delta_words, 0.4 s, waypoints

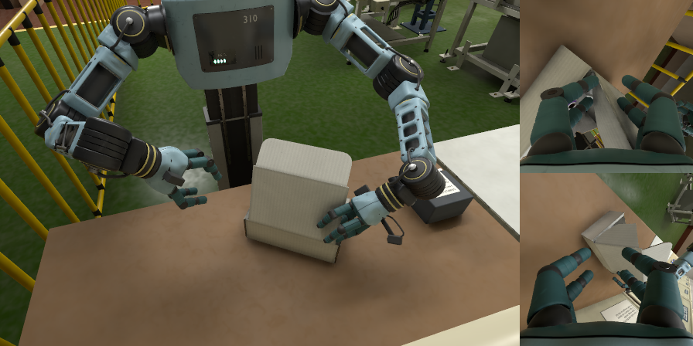R -131 457 434, 52 78 35, 55 -62 55, 40, tips 19 -28 131, 19 28 131, -19 28 131, -19 -28 131. L 145 587 399, -74 67 -9, -57 -69 -45, 30, tips 18 28 131, 19 -18 128, -19 -28 131, -19 24 131. Base. Camera 696, -2 70 71, 100 3 0

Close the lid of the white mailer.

R left 10 down 4 tipaway 3 cw 5 tipright 1m500499500r500500500 L right 2 down 3 tipnear 3 ccw 1 tipright 1 open 29i500470504m500500500r500485496 B500500501
